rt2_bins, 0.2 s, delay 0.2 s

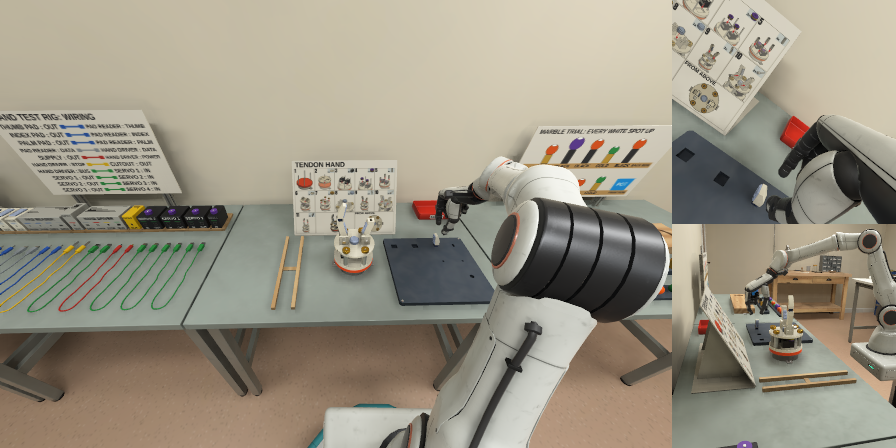R 680 -218 100, 0 0 -100, 100 5 0, 16, tips 21 40 176, 22 94 179, 9 61 105, -14 57 94, -31 56 85. Base. Camera 28 157 620, 78 1 -62, 1 -100 0

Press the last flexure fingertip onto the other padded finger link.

0 127 129 110 128 128 126 225 128 128 128 128 128 128 128 128 128 128 128 128 128 128 128 128 128 128
